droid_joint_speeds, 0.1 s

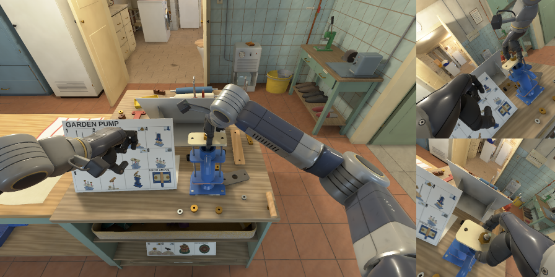R joints 15 74 -67 82 42 -83 60, 589 1 280, -1 15 -99, 100 1 -1, 52, tips 15 13 124, 24 79 125, 6 80 125, -10 43 56, -22 42 51. L joints 83 99 -89 126 68 -37 45, 459 207 330, 25 -18 -95, -92 26 -29, 20, tips 17 -23 106, 17 -72 108, 6 -43 74, -10 -40 66, -21 -39 60. Torso joints 672. Base. Head 0 43. Camera 118 1 718, 73 0 -68, 0 -100 0

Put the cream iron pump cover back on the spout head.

[-0.06, 0.04, 0.04, -0.14, 0.10, -0.03, -0.07, 0.62, 0.000, 0.000, 0.000, 0.000, 0.000, 0.000, 0.000, 0.000, 0.000, 0.000, 0.000, 0.000, 0.000, 0.000, 0.000, 0.00, 0.00, 0.00, 0.00, 0.00, 0.00, 0.00, 0.79, 0.000, 0.000, 0.000, 0.000, 0.000, 0.000, 0.000, 0.000, 0.000, 0.000, 0.000, 0.000, 0.000, 0.000, 0.000, 0.000, 0.000, 0.000, 0.00, 0.00, 0.00]
